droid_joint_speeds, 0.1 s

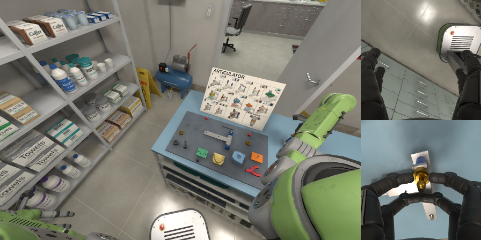R joints 59 50 6 52 124 137 114, 371 -717 80, -5 -4 -100, 70 -72 0, 18, tips 19 -16 130, 18 18 130, -18 5 130, -18 -5 130. L joints 65 -50 89 79 105 165 129, 202 461 87, 0 0 -100, 0 -100 0, 126, tips 18 74 147, 18 -74 147, -18 -74 147, -18 74 147. Torso joints 756. Base. Head -10 50. Camera 107 -15 698, 63 -11 -77, -17 -98 0

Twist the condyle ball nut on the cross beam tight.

[0.00, 0.03, -0.04, -0.01, -0.01, 0.00, 0.27, 0.97, -0.007, 0.023, -0.013, 0.000, -0.031, -0.023, 0.000, -0.025, -0.028, 0.000, 0.025, -0.028, 0.00, 0.00, 0.00, 0.00, 0.00, 0.00, 0.00, 0.00, 0.000, 0.000, 0.000, 0.000, 0.000, 0.000, 0.000, 0.000, 0.000, 0.000, 0.000, 0.000, 0.000, 0.000, 0.000, 0.00, 0.00, 0.00]
